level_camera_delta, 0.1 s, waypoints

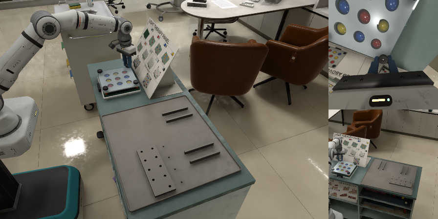R -201 710 1184, 0 100 -1, -76 1 65, 25. Base. Camera 781, 1 66 75, 100 -1 0

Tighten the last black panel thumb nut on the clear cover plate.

R498500500500499500514 B500500500
